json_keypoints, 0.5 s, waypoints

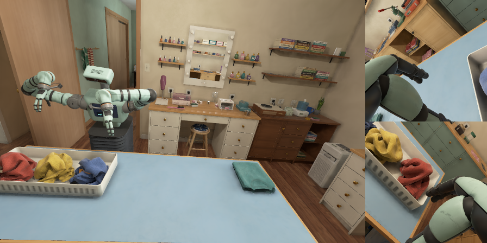R 368 -294 1065, 0 0 -100, 100 0 0, 81, tips 13 -10 103, 18 89 104, 3 89 105. L 615 188 1059, 8 11 -99, -89 -45 -12, 71, tips 13 1 105, 17 -81 107, 3 -83 106. Base. Camera 1426 478 1514, -91 11 -41, 7 99 11
{"right": {"points": [368.3, -294.5, 1185.0, 317.7, -294.3, 1065.1, 418.3, -294.3, 1064.9], "thumb": [12.6, -10.2, 103.3], "index": [17.8, 89.0, 104.3], "middle": [3.4, 89.4, 105.3]}, "left": {"points": [604.9, 174.5, 1178.1, 574.5, 167.2, 1053.8, 654.7, 207.8, 1064.7], "thumb": [12.7, 1.0, 105.3], "index": [17.4, -81.5, 106.5], "middle": [3.5, -82.9, 105.5]}, "base": [0.0, 0.0, 0.000]}

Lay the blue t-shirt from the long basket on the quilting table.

{"right": {"points": [368.5, -294.7, 1184.8, 318.0, -294.6, 1064.8, 418.6, -294.6, 1064.7]}, "left": {"points": [647.4, 154.1, 1121.2, 608.6, 152.4, 999.2, 697.1, 164.4, 1003.7], "thumb": [12.7, -0.3, 104.9], "index": [17.3, -84.2, 105.4], "middle": [3.5, -80.6, 105.4]}}
